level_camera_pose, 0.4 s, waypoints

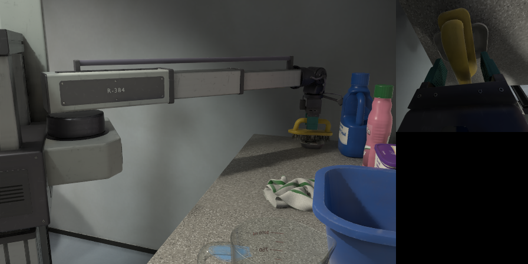R 436 295 1315, 0 100 0, -22 0 -98, 71. Base. Camera 381, 0 24 97, 100 0 0
R609574579500600500478500402071 B500500500

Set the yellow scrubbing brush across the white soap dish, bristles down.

R609561579
